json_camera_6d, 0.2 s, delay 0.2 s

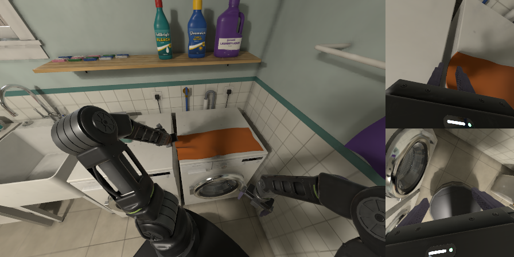R 304 402 677, 0 72 69, 74 46 -48, 110. L -133 82 874, 10 15 98, 96 -26 -6, 32. Camera 1563, 0 -72 -69
{"right": {"position": [0.304, 0.402, 0.677], "rotation": [0.670, -0.510, 0.540, 0.743, 0.464, -0.483], "gripper": 0.110}, "left": {"position": [-0.133, 0.082, 0.874], "rotation": [-0.249, -0.953, 0.171, 0.963, -0.262, -0.062], "gripper": 0.032}}

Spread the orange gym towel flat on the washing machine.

{"right": {"position": [0.304, 0.402, 0.677], "rotation": [0.670, -0.509, 0.540, 0.742, 0.464, -0.483], "gripper": 0.110}, "left": {"position": [-0.144, 0.058, 0.869], "rotation": [-0.172, -0.964, 0.205, 0.985, -0.162, 0.061], "gripper": 0.032}}
